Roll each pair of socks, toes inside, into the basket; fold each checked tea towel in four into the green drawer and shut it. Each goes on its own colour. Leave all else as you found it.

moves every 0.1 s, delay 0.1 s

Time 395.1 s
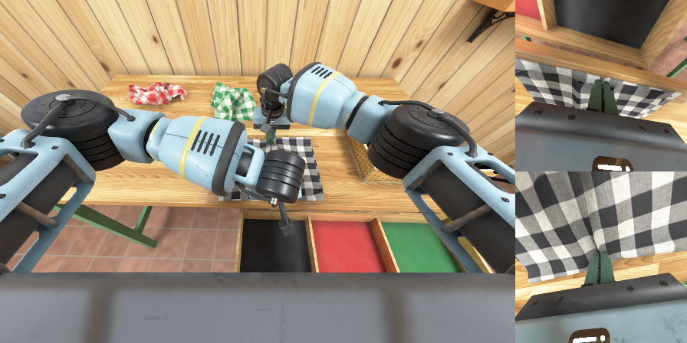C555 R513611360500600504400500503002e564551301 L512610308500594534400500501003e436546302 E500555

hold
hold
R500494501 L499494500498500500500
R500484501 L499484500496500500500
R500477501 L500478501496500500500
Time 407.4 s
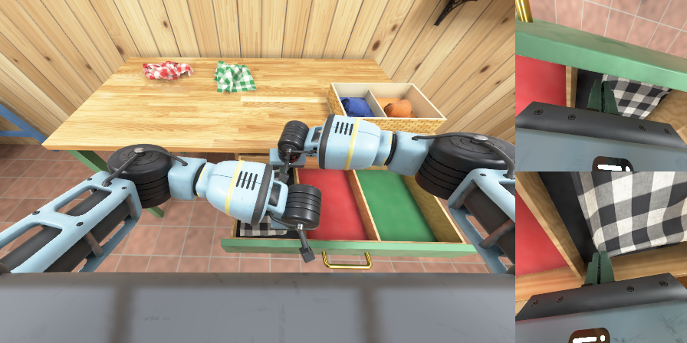C555 R526635345500598521400500502002e590560295 L525635292500599512400500502002e449568296 E500555

R510511500 L508511499
R506507500 L506507499
hold
hold
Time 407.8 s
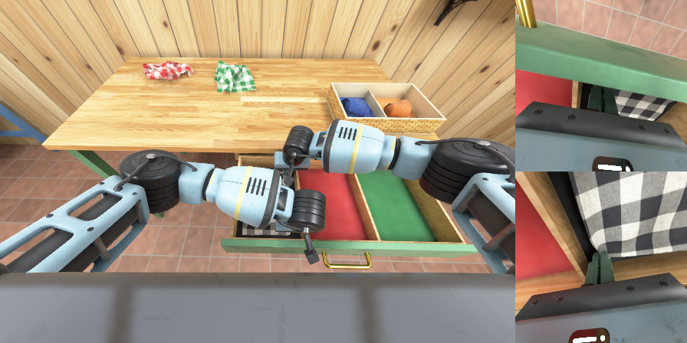C555 R530638345500598521400499502002e592562294 L528639292500599512400500502002e453571295 E500555

hold
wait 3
R501502500500501500514 L500500500500500500514
R500501500500501500507 L499499500500500500507
L499498500
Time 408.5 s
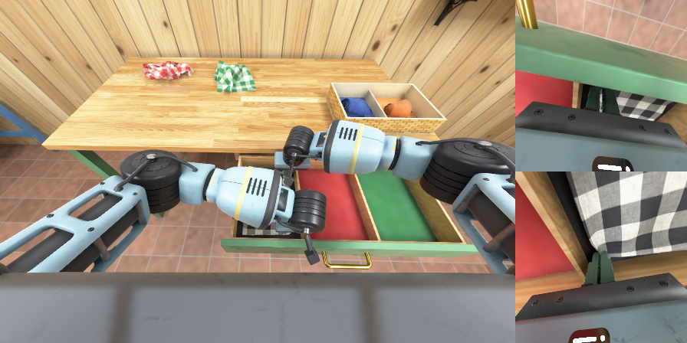C555 R530638345500598522400499502009e592562294 L528639291500599512400500503009e453570295 E500555

R499499499499500500505 L499498500500499500504
R499497499 L499497500
R499495500 L499495501
R499491499 L500491501
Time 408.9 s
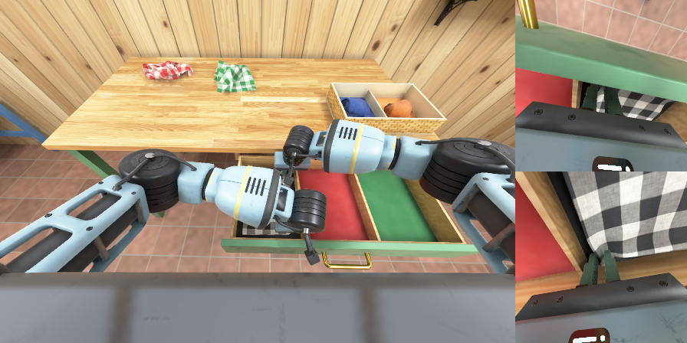C555 R530638345500598521400499502013e592562294 L528637291500599512400500502013e452570295 E500555

R499487498 L500487500
R499482497 L498482501
R500479496500500500505 L495478501500500500505
R502476494499503500500 L491475502499496499500
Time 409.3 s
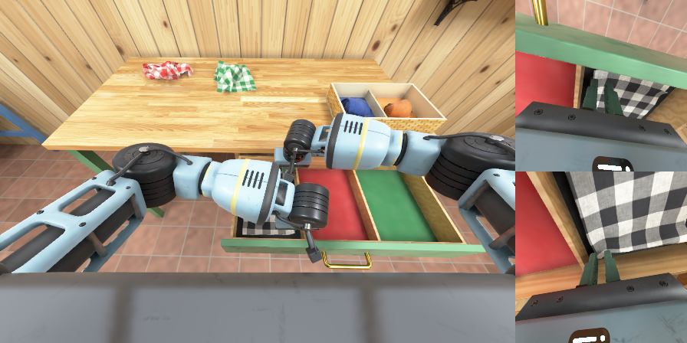C555 R529631344500598521400499502014e593559294 L527631292500599512400500502014e451567296 E500555

R504474492497506501500 L485474502498492499500
R506470492495509501500 L480471502497489499500
R507468492494511501506 L476469502496486500506
R507469490494511502500 L472469503496485500500
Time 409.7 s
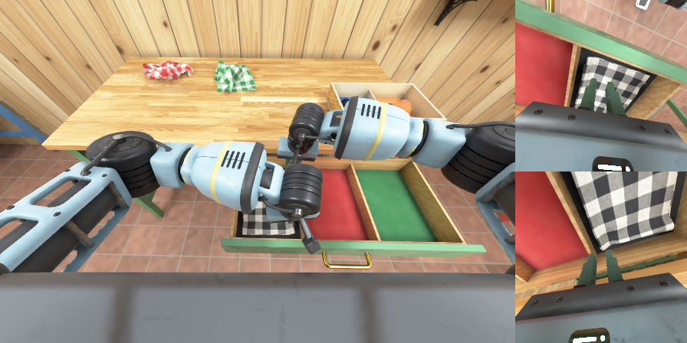C555 R531619340500599516401498513024e597553294 L520619292501600509401502489024e445562298 E500555

R509471490495511502500 L470470505496485499500
R510475490496512501500 L470475506497484499500
R513480491497514501500 L470479506498483500500
R513484491498515501500 L470483506499482500500
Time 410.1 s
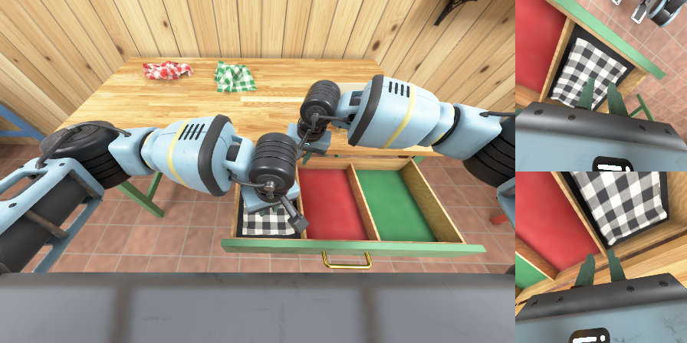C555 R536607336500600510405497531024e601548293 L507606295500600504406502465024e432557299 E500555

R514486491498515500500 L470487506499482500500
R514487491498515500500 L470488507499482500500
R513487491498515501506 L470487508499482500506
R513486492498515501500 L469487509499482500500
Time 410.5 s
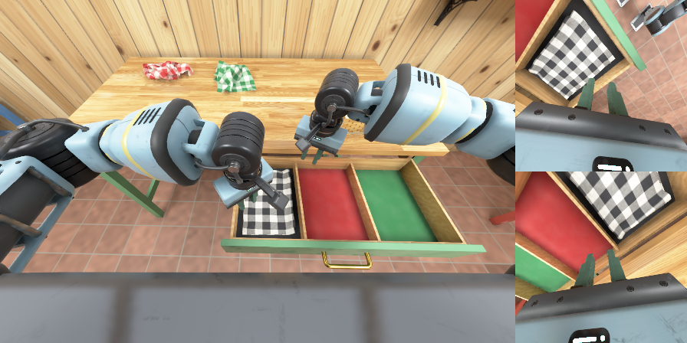C555 R542601332501600507414497552024e607545290 L494600298500600503419502441024e419555298 E500555

R512485492498514501500 L467488509499482500500
R512485492498514500500 L467488508499482500500
R512487491497514500500 L469488508499482500500
R513487492497515501500 L470486508499482500500
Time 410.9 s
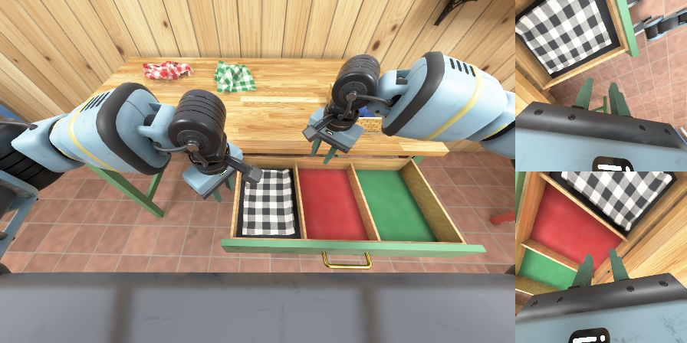C555 R547594329501600504428498569030e612543287 L480595301500600502438501421030e406553294 E500555

R513486492498515501500 L469485508499482500500
R514486492498515500500 L469485508499482500500
R512488492498514500500e510491492 L471487507499484500500
R507493495499508500500 L483492504499490500500
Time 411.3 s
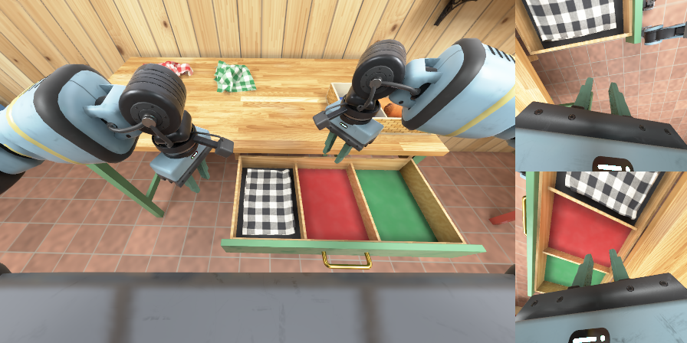C555 R553589325501600500445500584030e616541284 L466588305500600500462500408030e394550288 E500555

L494497502
R501501500
hold
R499500502500501500500 L501500503
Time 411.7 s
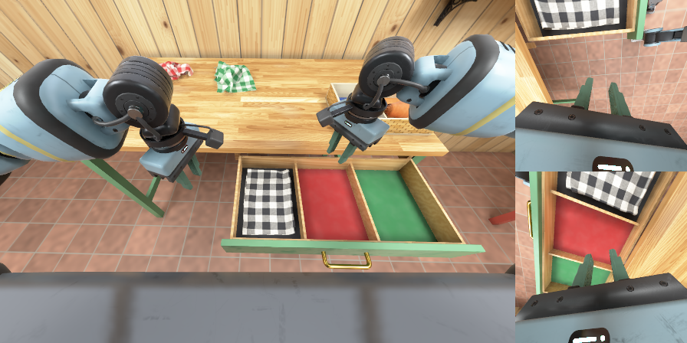C555 R554588324501600500449500586030e618539283 L463587306500600499467500405030e390549285 E500555

R491500513500503500500 L508500517
R483500525500505501500 L515499533e518487514
R479501532500507501500 L517499542500501500500e523484516
R478501533500507500500 L517498544e526491515
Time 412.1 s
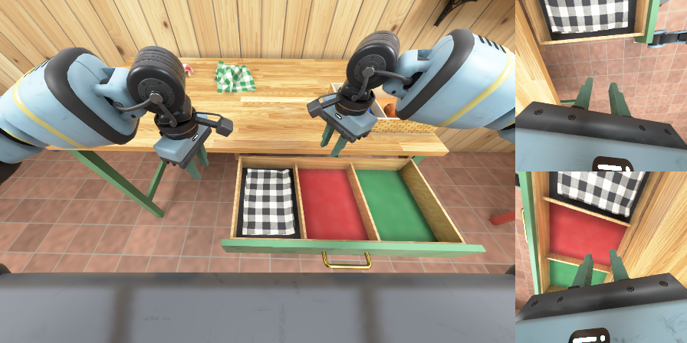C555 R549587331500600500454500589030e613539286 L467587315500600499467499406030e395546289 E500555

R478500532500507500500 L518498542501501499500
R479501531501507500500 L517499541
R480501531501507500500 L517499541501501500500
R480500532501507500500 L517500541
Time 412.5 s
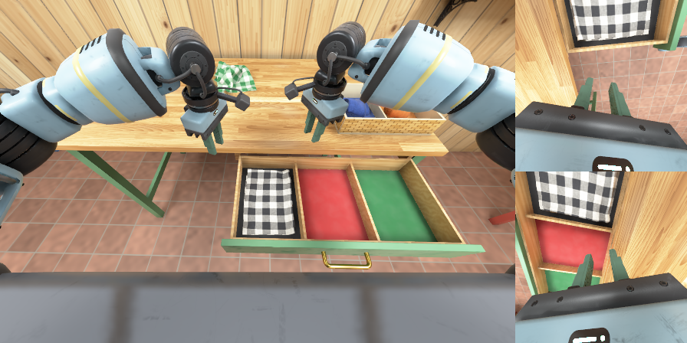C555 R540588345500600499464500593030e599539294 L475587334500600499466500406030e407544295 E500555

R479500532501507500500 L517501543501501500500
R478500532501507500503 L516501544
R480500531501506500500 L515501542501501500500
R482500528501506500495 L514501539
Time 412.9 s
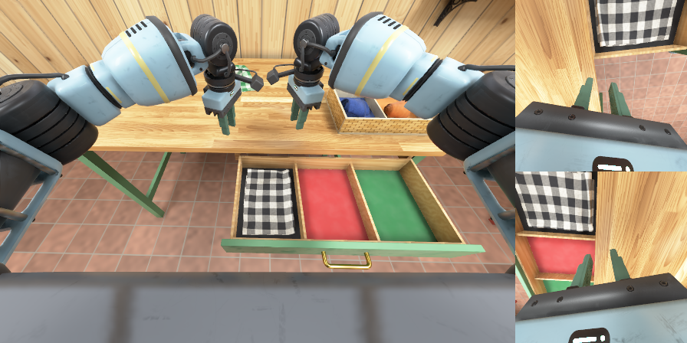C555 R531588359500600499474501597033e582539300 L482587352500600499465499406030e423542300 E500555

R489500518501504500500 L510500525501501500500
R496499507 L504500510
hold
hold
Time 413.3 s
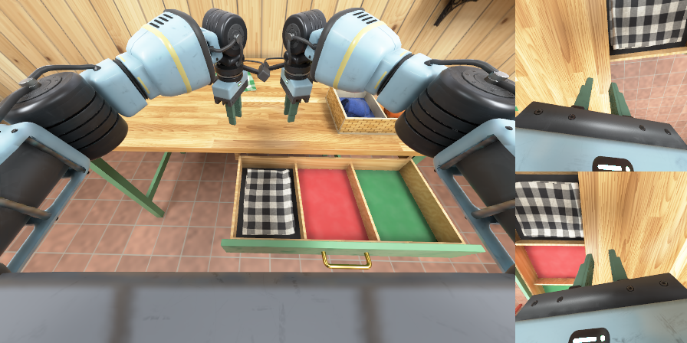C555 R527588365500600500479500598028e570538301 L485587361500600500464500407030e436540302 E500555

hold
hold
B501501500
B503503499
B506506497
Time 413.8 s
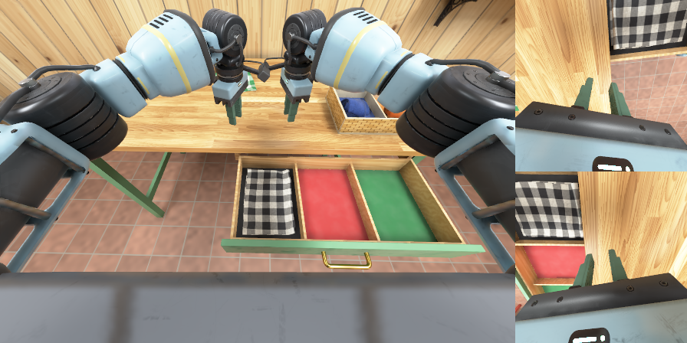C555 R527588365500600500478500598028e570538302 L485587361500600500464500407030e436540302 E500555

R499501501 B510510496
B514514494
B518518493
B521521491
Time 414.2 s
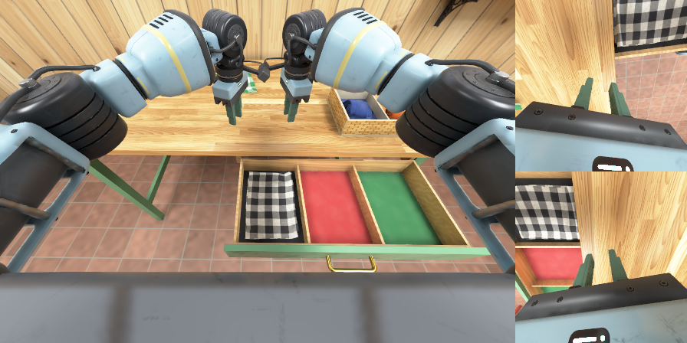C555 R527588365500600500478500598028e570538302 L485587361500600500464500407030e435540302 E500555

B524524490
B527527489
B530530488
B532532486
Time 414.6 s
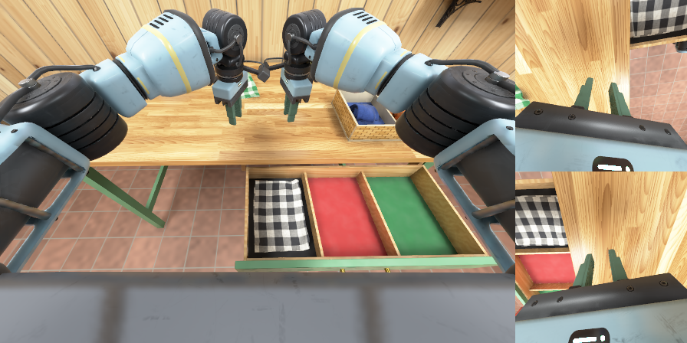C555 R527588365500600500478500598028e570538302 L485587361500600500464500407030e435540302 E500555

B533533486
B535535485
B536536485
B537537484
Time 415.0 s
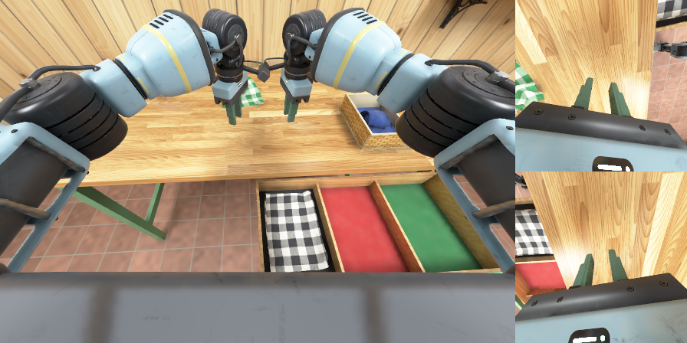C555 R527588365500600500478500598028e570538302 L485587361500600500464500407030e436540302 E500555

B538538484
B539538484
B538537484
B537537484
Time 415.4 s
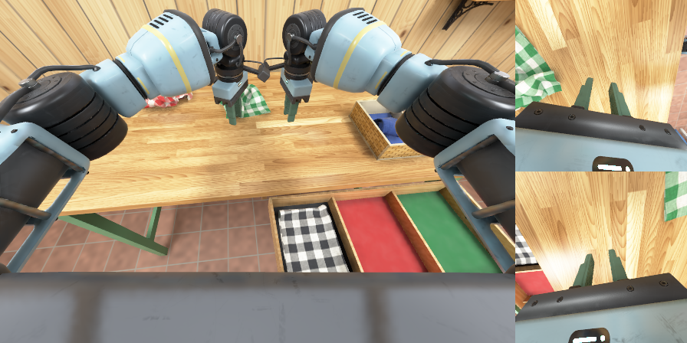C555 R527588365500600500478500598028e570538301 L485587361500600500464500407030e436540302 E500555

B536536485
B535535486
B532533486
B530531487
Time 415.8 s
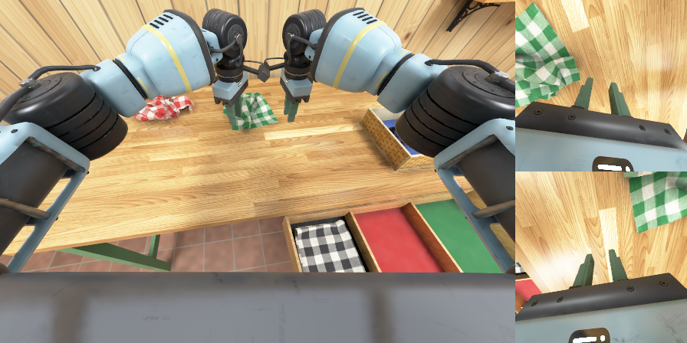C555 R527588365500600500478500598028e570538301 L485587361500600500464500407030e436540302 E500555

B528528488
B526525490
B523523491
B519520492
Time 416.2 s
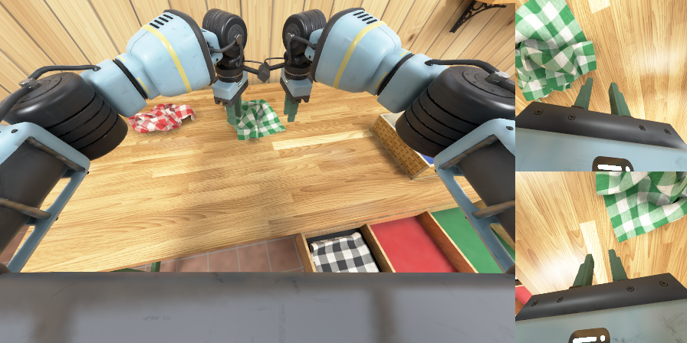C555 R527588365500600500478500598028e570538301 L485587361500600500464500407030e436540302 E500555

B516516493
B512512494
B509509496
B505505498
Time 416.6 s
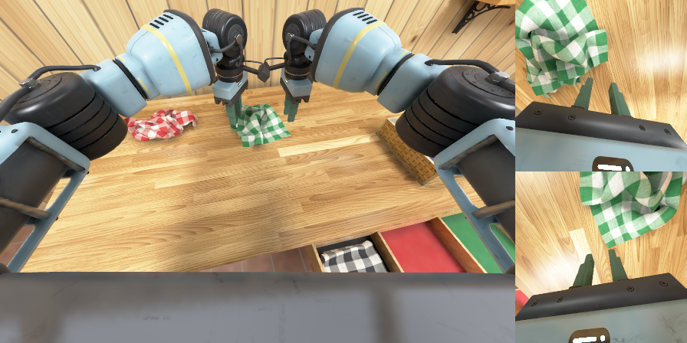C555 R527588365500600500478500598028e570538301 L485587361500600500464500407030e436540302 E500555

hold
hold
R504500501500498500500 L506509496500494500500
R507501503500497500500 L510519493500489500500
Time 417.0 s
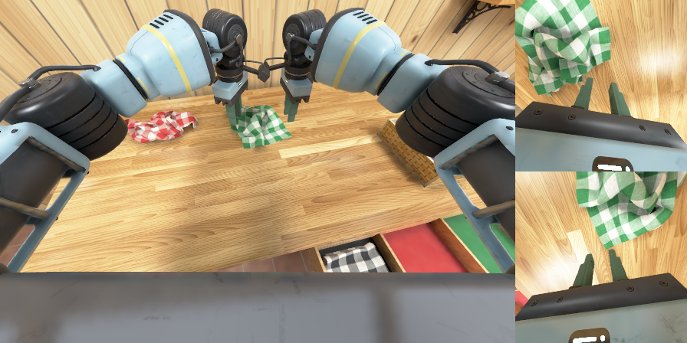C555 R527588365500600500478500598028e570538302 L485587361500600500464500407030e436540302 E500555

R509501505500496500500 L512523493500487500500
R509500505500496500500 L512520494500486500500
R509498504500496500500 L511521494499486500500
R509498504500496500500 L508521496500487500500
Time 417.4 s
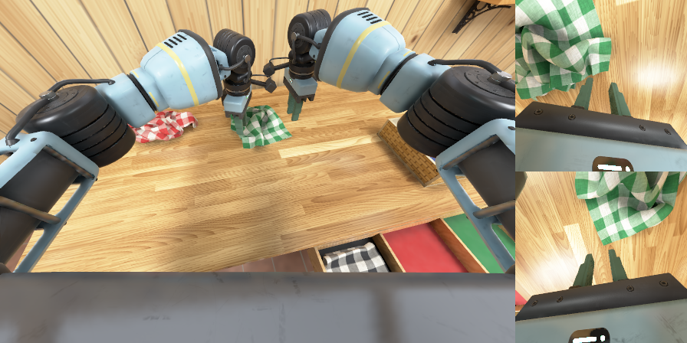C555 R530588367500600500473500596028e571538301 L490595358500600500482500402030e437545301 E500555

R508499505500496500500 L506522499500492500500
R508500505500496500500 L504520500
R509500505500496500500 L502518500
R509500505500496500500 L501515500500500500503
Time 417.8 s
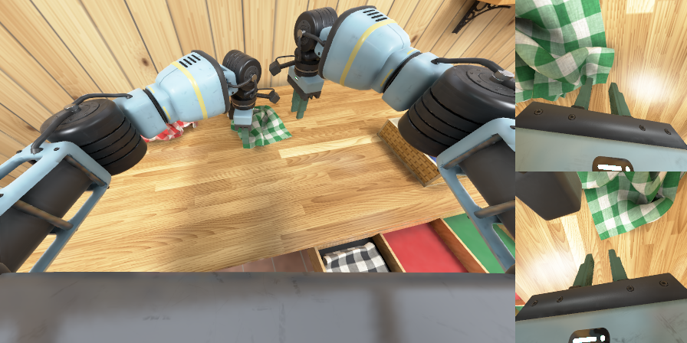C555 R534588369500600500467500595028e571537301 L493605357500600500494500400030e440549301 E500555

R508500504501496500500 L500512500
R507500503501496500500 L500509500500500500495
R505500502 L500506500
hold
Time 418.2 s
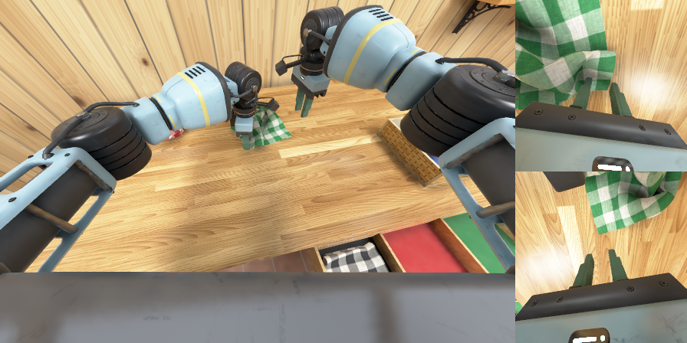C555 R538588371499600501462499592028e572537301 L493610357500600499494499400029e440552301 E500555

hold
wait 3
L500500499
L500501498
L500503498
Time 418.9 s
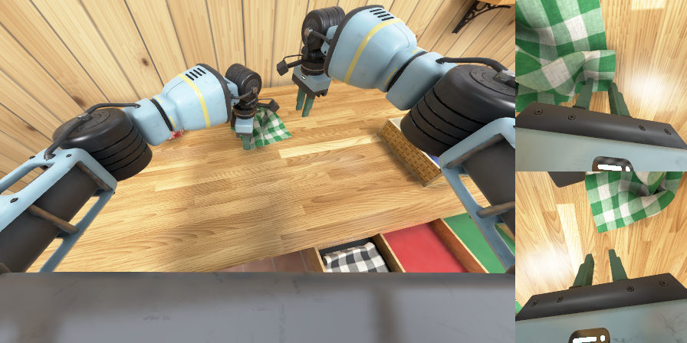C555 R538588371499600501461499592028e571537301 L493611357500600500494500400028e440553301 E500555

L499503499
L499503500
L500503500
L500504500500500500496
